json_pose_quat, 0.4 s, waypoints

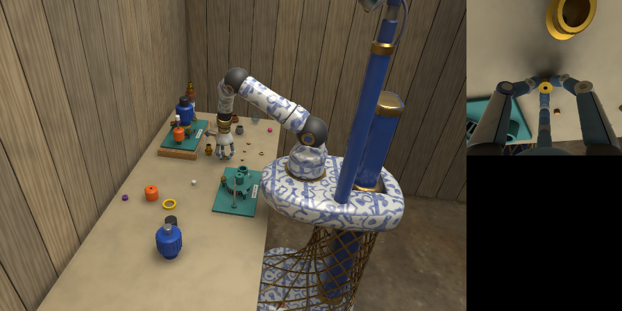R 427 -314 24, 0 0 -100, -65 -76 0, 19, tips 0 -15 146, 16 9 146, -16 10 147. Base. Camera 215 1112 1042, 9 -81 -57, -99 -14 3
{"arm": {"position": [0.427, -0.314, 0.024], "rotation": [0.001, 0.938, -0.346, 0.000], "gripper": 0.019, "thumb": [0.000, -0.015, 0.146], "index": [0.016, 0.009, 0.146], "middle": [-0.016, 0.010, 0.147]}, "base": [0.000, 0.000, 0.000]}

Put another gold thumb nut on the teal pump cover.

{"arm": {"position": [0.427, -0.313, 0.084], "gripper": 0.005, "thumb": [0.000, -0.005, 0.141], "index": [0.003, 0.001, 0.139], "middle": [-0.002, 0.001, 0.139]}}
